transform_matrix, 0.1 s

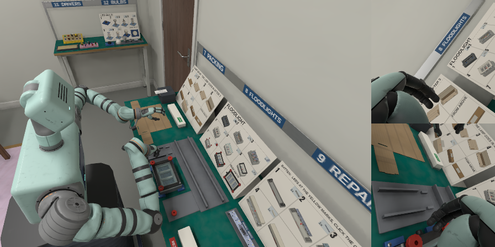R 382 79 91, 0 0 -100, 84 54 0, 36, tips 13 15 105, 18 63 105, 4 63 105. L 498 293 167, 76 -1 -65, -64 17 -75, 36, tips 12 -15 104, 18 -63 105, 3 -64 105. Base. Camera 268 -573 920, 30 68 -67, 93 -38 4
right matrix: -0.540 0.841 0.003 0.382 0.841 0.540 -0.005 0.079 -0.006 0.000 -1.000 0.091; gripper: 0.036; thumb: 0.013 0.015 0.105; index: 0.018 0.063 0.105; middle: 0.004 0.063 0.105
left matrix: -0.115 -0.636 0.763 0.498 -0.985 0.171 -0.007 0.293 -0.126 -0.753 -0.646 0.167; gripper: 0.036; thumb: 0.012 -0.015 0.104; index: 0.018 -0.063 0.105; middle: 0.003 -0.064 0.105
base: 0.000 0.000 0.000

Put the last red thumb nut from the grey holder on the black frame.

right matrix: -0.562 0.827 0.003 0.383 0.827 0.562 -0.006 0.070 -0.006 -0.001 -1.000 0.091; gripper: 0.037; index: 0.018 0.064 0.105
left matrix: -0.116 -0.636 0.763 0.498 -0.985 0.171 -0.007 0.293 -0.126 -0.753 -0.646 0.167; gripper: 0.035
